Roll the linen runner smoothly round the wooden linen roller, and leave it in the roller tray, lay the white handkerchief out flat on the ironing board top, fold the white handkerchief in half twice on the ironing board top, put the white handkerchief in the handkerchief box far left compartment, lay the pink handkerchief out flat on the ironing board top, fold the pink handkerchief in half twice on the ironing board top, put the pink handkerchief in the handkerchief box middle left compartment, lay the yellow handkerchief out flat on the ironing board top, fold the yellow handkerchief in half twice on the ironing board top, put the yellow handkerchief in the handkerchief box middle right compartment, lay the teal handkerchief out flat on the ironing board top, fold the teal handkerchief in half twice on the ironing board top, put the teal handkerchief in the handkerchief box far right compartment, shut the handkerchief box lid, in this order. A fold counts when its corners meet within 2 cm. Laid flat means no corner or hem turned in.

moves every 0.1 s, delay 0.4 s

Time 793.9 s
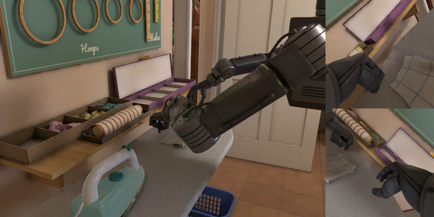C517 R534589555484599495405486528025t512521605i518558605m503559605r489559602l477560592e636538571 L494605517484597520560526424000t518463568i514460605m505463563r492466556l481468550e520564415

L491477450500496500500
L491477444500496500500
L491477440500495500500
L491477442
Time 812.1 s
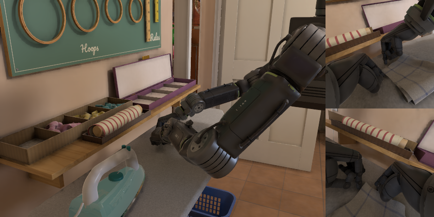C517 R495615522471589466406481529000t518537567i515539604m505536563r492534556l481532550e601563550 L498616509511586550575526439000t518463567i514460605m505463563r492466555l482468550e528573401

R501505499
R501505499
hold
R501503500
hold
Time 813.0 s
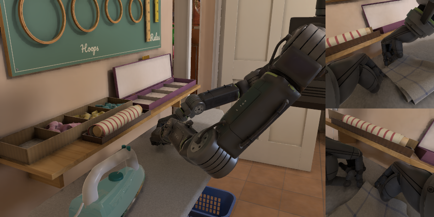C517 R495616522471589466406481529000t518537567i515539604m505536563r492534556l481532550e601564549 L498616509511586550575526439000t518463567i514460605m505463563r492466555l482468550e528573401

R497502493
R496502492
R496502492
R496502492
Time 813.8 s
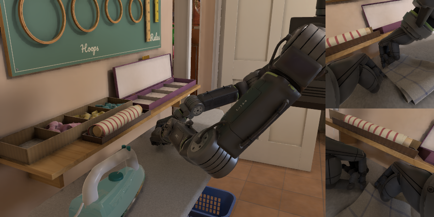C517 R494617519471589466406481529000t518537567i515538604m505536563r492534556l481532550e599564547 L498616509511586550575526439000t518463567i514460605m505463563r492466555l482468550e528573401

Ri499504501
hold
hold
Ri499504501
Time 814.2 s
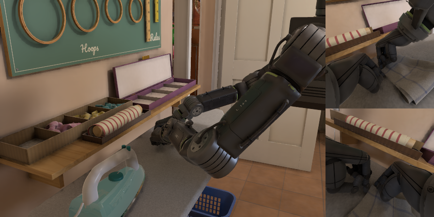C517 R493617517471589466406481529000t518537567i515539604m505536563r492534556l481532550e598565546 L498616509511586550575526439000t518463567i514460605m505463563r492466555l482468550e528573401

hold
Ri499505501
R500501499
R500499499
R499497500i499506502
R499494500
R499492500i499503501
R500491500i500498499
R501491501i501496499 L500500499
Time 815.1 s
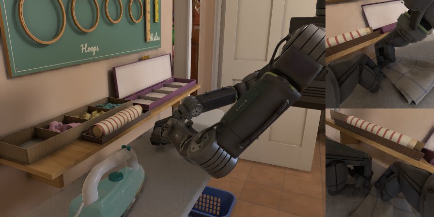C517 R492617516471589466406481529000t518537567i515539604m505536563r492534556l481532550e597565545 L498616509511586550575526439000t518463567i514460605m505463563r492466555l482468550e528573401

R502490502 L500498498
R503489504 L500496497
R505488506 L499494495
R507486508 L498493493
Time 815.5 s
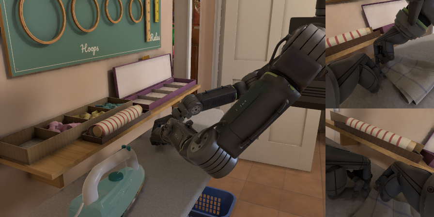C517 R492615516471589466406481529000t518537567i514543606m505536563r492534556l481532550e597565546 L498616509511586550575526439000t518463567i514460605m505463563r492466555l482468550e528573401

R509486509 L497491491
R511485511501501500500 L496489490499500501500
R513485511503501498500 L496488489496500504500
R516485513505502497500 L496486488493500506500
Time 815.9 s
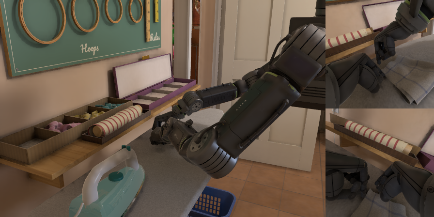C517 R492611517471589466406481529000t518537567i515540605m505536563r492534556l481532550e598563548 L498615508511586550575526439000t518463567i514460605m505463563r492466555l482468550e528573400

R518485514507501496500 L496484487492500508500
R523486517508502496500 L496482485491499508500
R527486520508502496500 L496481484491499508500
R532486522508502496500e524485520 L496479483491499508500e489485489
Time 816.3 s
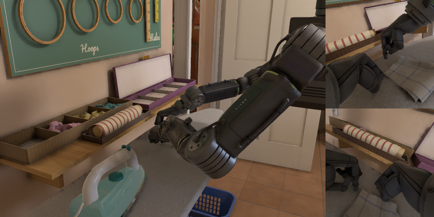C517 R495607521471590467407481530000t518537567i515540605m505536563r492534556l481532550e601562551 L497612506510587549575526439000t518463567i514460605m505463563r492466555l482468550e526571397

R536485523508502496500e528483522 L494477481491499508500
R540485524508501496500e531481522 L493475480491500508500
R544484524508501496500e536480521 L493474477491499508500
R548485527508501496500e540478521 L493472475490499508500
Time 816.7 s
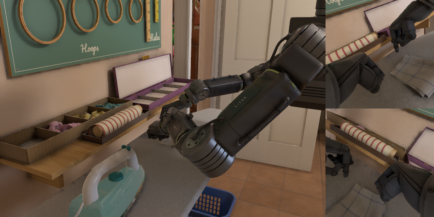C517 R501602526474593474406482530000t518537567i515540605m505536563r492534556l481532550e606559556 L495607501502591541573527437000t518463567i514460605m505463563r492466555l482468550e524568394

R551486530508502495500 L493469474490499508500
R555486533508502495500 L492467472490500508500
R557486535508502495500 L492466470491500508500
R550487530507501496500 L493471472492500507500
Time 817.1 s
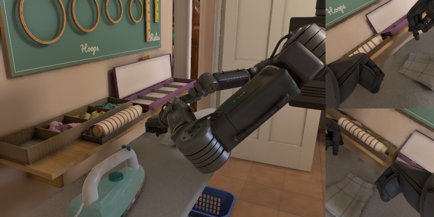C517 R513598534477596483406483531000t518537567i515540605m505536563r492534556l481532550e615554562 L493600495494594532571527435000t518463567i514460605m505463563r492466555l482468550e521563390

R534492520 L496481481
R518496510
L499497496
hold
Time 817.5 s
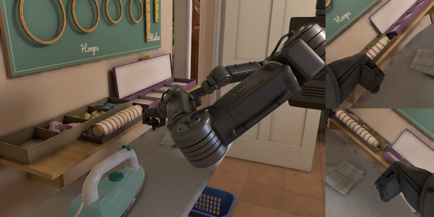C517 R529593544481598492406485532000t518537567i515540605m505536563r492534556l481532550e629546568 L490590487485596523569526433000t518463567i514460605m505463563r492466555l482468550e518557385

hold
hold
hold
R486503490497500501500 L502507507503500498500
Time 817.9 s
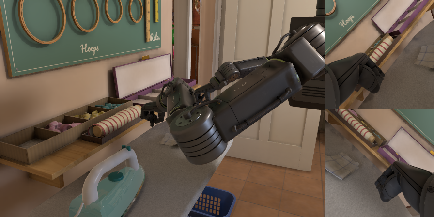C517 R537591549483599496406486531000t518537567i515540605m505536563r492534556l481532550e637541570 L488585482482597518569526432000t518463567i514460605m505463563r492466555l482468550e517553382

R471506481495499502500 L503513515506500496500
R459509472493499502500 L504519521508500494500
R455511469492498502500 L504521523510500493500
R456511470491498502500e457519487 L504522523510500493500
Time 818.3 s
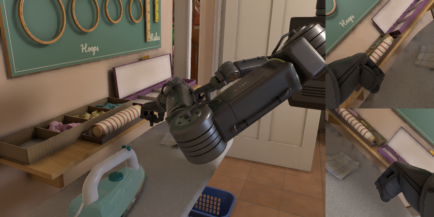C517 R537591549484599496406486531000t518537567i515540605m505536563r492534556l481532550e637541570 L488585482482597518569526432000t518463567i514460605m505463563r492466555l482468550e517553382

R458511471491498503500e460517486 L505522522510500493500
R460511473491498503500e463515485 L505522522510500493500
R462512473492498503500e465515484 L505521521511500493500
R464513474492498503500 L505521520511500493500
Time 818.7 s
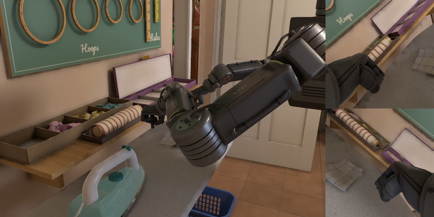C517 R527593543482598489406486531000t518537567i515540605m505536563r492534556l481532550e627547568 L489589487487596525570527434000t518463567i514460605m505463563r492466555l482468550e518557385

R467514475492498503500 L505520518511500493500
R470514477491498503500 L504520516510500493500
R473515479491499503500 L504519515510500493500
R476515482491499503500 L503518515510500493500
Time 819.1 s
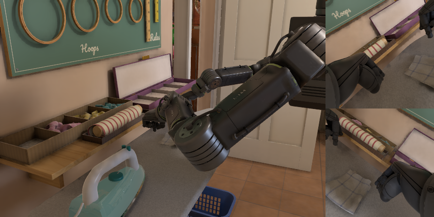C517 R514596534481596480406487530000t518537567i515540605m505536563r492534556l481532550e615552563 L490596495494594535572528437000t518463567i514460605m505463563r492466555l482468550e520562389

R478515484492499503500 L504517514510500493500
R482515487492498503500 L503517513510500493500
R484515489492498503500 L503517512510500493500
R487515490 L502517510508500495500
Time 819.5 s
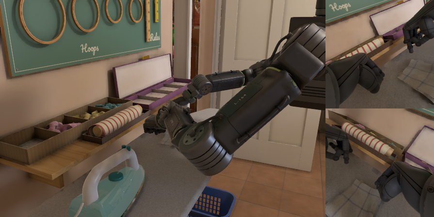C517 R504600526479593471405488529000t518537567i515540605m505536563r492534556l481532550e607556558 L492602500501589545574529440000t518463567i514460605m505463563r492466555l482468550e523566393

R490515491 L502516509
R492515491 L502515508
R494515492 L502514508
R495516493 L502513507
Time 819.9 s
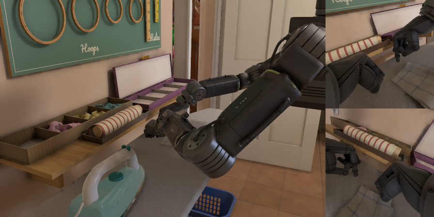C517 R498605522477590462405488529000t518537567i515540605m505536563r492534556l481532550e602559554 L493607505508584554576530442000t518463567i514460605m505463563r492466555l482468550e526570396

R497516495 L501513506
R498512497
hold
R500503499
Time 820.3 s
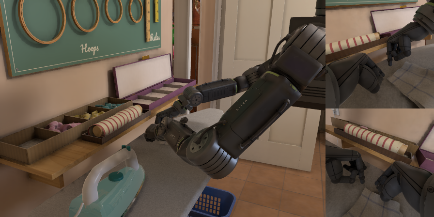C517 R494609519476588459405488528000t518537567i515540605m505536563r492534556l481532550e599561550 L493611508510581557577530444000t518463567i514460605m505463563r492466555l482468550e528572399

hold
hold
hold
L502501499
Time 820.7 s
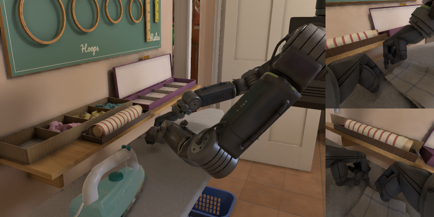C517 R493613518476588459405488528000t518537567i515540605m505536563r492534556l481532550e597562548 L493614510510581557577530444000t518463567i514460605m505463563r492466555l482468550e529573401

L505501498
L506503498
L505505498
L503506499
L502506499
hold
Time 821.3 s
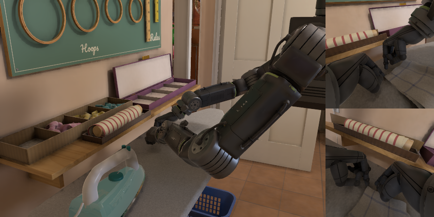C517 R493613518476588459405488529000t518537567i515540605m505536563r492534556l481532550e597562548 L494615509510581557577530444000t518463567i514460605m505463563r492466555l482468550e529574401

L501503499
hold
L501502500
L501502500
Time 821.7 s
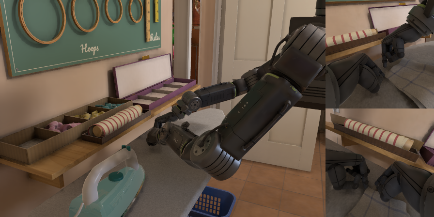C517 R493613518476588459405488529000t518537567i515540605m505536563r492534556l481532550e597562548 L495616509510581557577530444000t518463567i514460605m505463563r492466555l482468550e530574401

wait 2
R501501500
R502503501
R503506501
R503508501
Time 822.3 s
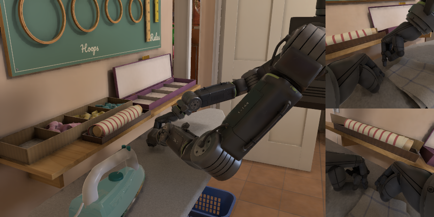C517 R493613518476588459405488529000t518537567i515540605m505536563r492534556l481532550e597562548 L495616509510581557577530444000t518463567i514460605m505463563r492466555l482468550e530575401

R503509501
R502508500
R501506500
hold
hold
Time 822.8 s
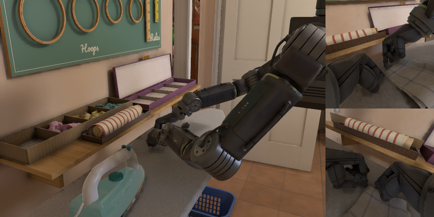C517 R494615518476588459405488529000t518537567i515540605m505536563r492534556l481532550e598563548 L495616509510581557577530444000t518463567i514460605m505463563r492466555l482468550e530575401

R501502500
R501502499
R500503498 Li500499500
R499503496
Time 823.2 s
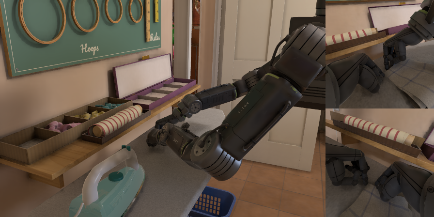C517 R494617518476588459405488528000t518537567i515540605m505536563r492534556l481532550e598563547 L495616509510581557577530444000t518463567i514460605m505463563r492466555l482468550e530575401

R498503494
R497502493 Li499498501
R497502492i499501500
R497501493500500500500
R497501493
R497501493 Li500499500
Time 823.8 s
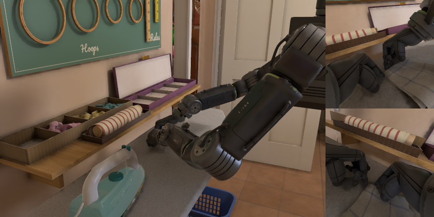C517 R494617518476588459405487529000t518537567i515539604m505536563r492534556l481532550e597564547 L495617509510581557577530444000t518463567i515461604m505463563r492466555l482468550e530575401

R497501492
R497501493
Ri499503501 L501501500i499497501
R499501497 Li499496501
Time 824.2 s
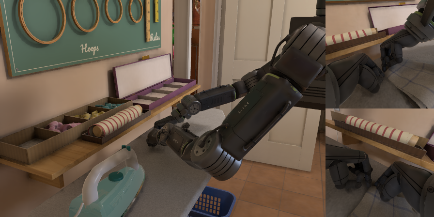C517 R493617516476588459405488529000t518537567i515538604m505536563r492534556l481532550e596564546 L495616509510581557577530444000t518463567i514460605m505463563r492466555l482468550e530575401

Li499497501
R500502499i499504501
Li500502500
Ri499504501 Li500503499
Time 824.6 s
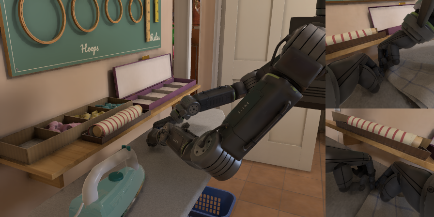C517 R492617514476588459405487529000t518537567i515538604m505536563r492534556l481532550e595565544 L495616509510581557577530444000t518463567i514459605m505463563r492466555l482468550e530575401

R500501500
R499500500
R498498501 Li500502499
R498495501i499505502 Li501504499
R499493501
R500492502i500501500
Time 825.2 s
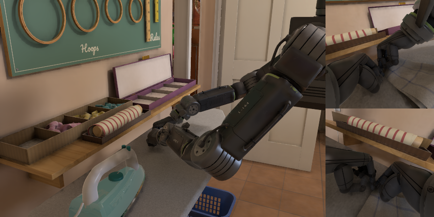C517 R491617513476588459405487529000t518537567i515539604m505536563r492534556l481532550e595565544 L495616509510581557577530444000t518463567i514459605m505463563r492466555l482468550e530575401

R501492502i500498499 Li500501499
R501491502 L500500499
R502490503 L500498498
R504488504 L499495496
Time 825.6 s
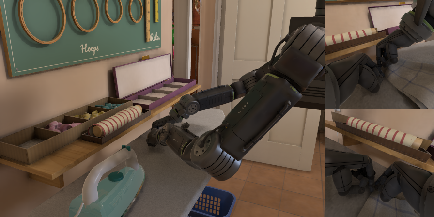C517 R491616514476588459405487529000t518537567i514543605m505536563r492534556l481532550e594564544 L495616509510581557577530444000t518463567i515460604m505463563r492466555l482468550e530575401

R506487506 L499492495i499500500
R507485508 L498489494i500499500
R508485510 L498487493499500500500
R510485512503501500500 L498487491497500502500
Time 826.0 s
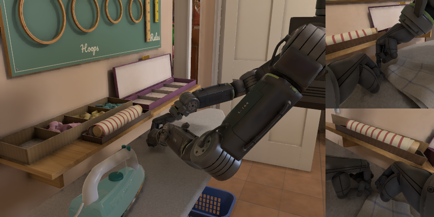C517 R491613515476588459405487529000t518537567i514541604m505536563r492534556l481532550e595563545 L495616509510581557577530444000t518464568i515463604m505463563r492466555l482468550e530575401

R512485512506501499500 L498486490493500505500i499496501
R517486515508502498500 L498485488491500507500
R521486517509502497500 L498483486489500508500
R526486520509502497500 L498481485489500508500i500499501
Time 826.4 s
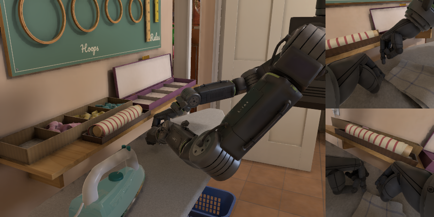C517 R492609517476588459405487529000t518537567i514541604m505536563r492534556l481532550e597562548 L494613507510582557577530444000t518464568i515463603m505463563r492466555l482468550e529573398

R531486522510502497500 L497480483488500508500
R536485524510502497500e529486522 L497478481488500508500
R541485526510502497500e533484524 L496476478488500508500i500498501
R545485529510502497500e537481524 L496474476489500508500
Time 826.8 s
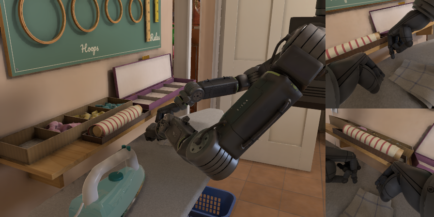C517 R498604522477592467405487530000t518537567i514541604m505536563r492534556l481532550e602559554 L493608503504587549575530441000t518464568i515462604m505463563r492466555l482468550e526570395

R549485530510502497500 L495472475489500508500
R552484532510502497500 L494471473489500509500
R555484534510502497500 L494470471488500509500
R558486536510502496500 L494469470488500508500
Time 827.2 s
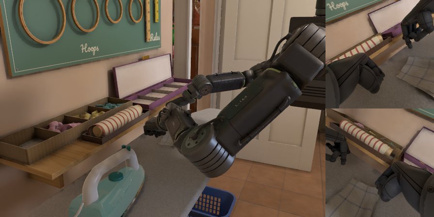C517 R507599529479595476406486530000t518537567i514541604m505536563r492534556l481532550e609556559 L491603498497592539573529438000t518463567i515461604m505463563r492466555l482468550e524567392

R558487536509502497500 L495470470489500508500e488475482
R545491527507501497500 L496478477491500505500e491480487
hold
hold
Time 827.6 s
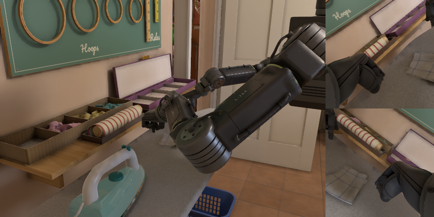C517 R522594539481597487406485531000t518537567i514541604m505536563r492534556l481532550e623550565 L489594490489595528571528435000t518463567i515459605m505463563r492466555l482468550e520561387

hold
hold
L501500499
hold
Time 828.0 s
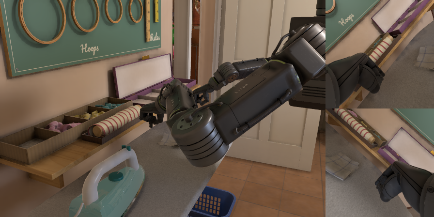C517 R536591549483598495406485531000t518537567i514541604m505536563r492534556l481532550e637543569 L488586482482597519569526432000t518463567i515459605m505463563r492466555l482468550e518555382

hold
Rt500500502i500502501
Rt499498515i499514503m500501509r500499504l501500501
Rt497484532i500531503m499509526r499501521l501498512
Rt496464534i501541499m498533539r498523542l499509533
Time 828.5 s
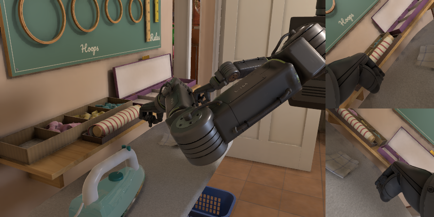C517 R537591549484599496406486531000t518537567i514541604m505536563r492534556l481532550e637542569 L487586482482597518569525432000t518463567i515459605m505463563r492466555l482468550e517554382

Rt496456521i504535497m498550532r498546542l495536539
Rm499538516r499554524l494553524
Rt499483499m500523502r500533506l496546504
Rt500493499m500510500r500517498l500522496
Rl501507497
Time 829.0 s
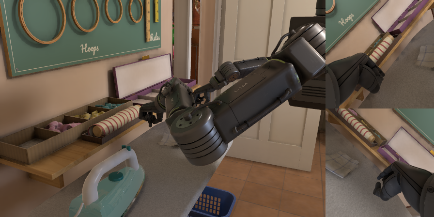C517 R537591549484599496406486531020t515524598i514569608m504545589r491535578l482530564e637542569 L487586482482597518569525432000t518463567i515459605m505463563r492466555l482468550e517554382

Rl500504498
R499501495t500504501i500496501m500496500r500497500l500499500
R493505479t500509503i500495502m500499500
R487509463501500499500t500504501i500498501m500501500l500499501
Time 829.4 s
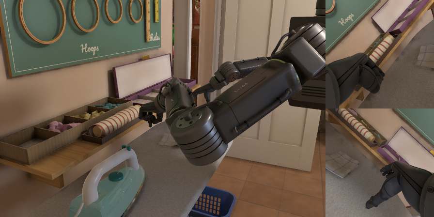C517 R537591549484599496406486531081t513491604i517589604m503586605r490586603l476584588e637542569 L487586482482597518569525432000t518463567i515459605m505463563r492466555l482468550e517554382

R484512453t500506500i500495500m500497500r500496500l500500501e467526489
R482513450502501499500t500507500i500492500m500491500r500492500l500495503e463527486
R482512452502501499500t500508500i500491500m500489500r500490500l500492504
R482512455t500506499m500489499r500494500l500490503
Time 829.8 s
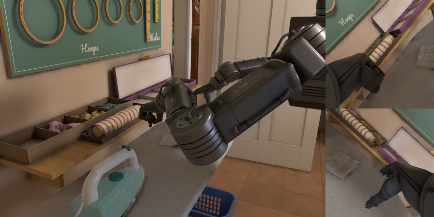C517 R537591548484599496406486531080t513493604i517586605m503587606r490586602l477584587e636543569 L487586482482597518569525432000t518463567i515459605m505463563r492466555l482468550e517554382

R484513459501501499500t500504499i500493499m500490500r500495500l500495502
R486515463501500499500t500508499i500491499r500493500l500494501
R487516468501500498500t500509500i500490500m500495500r500489500l500495500
R488517473501500498500t500510500i500490500m500493500r500488500l500492500
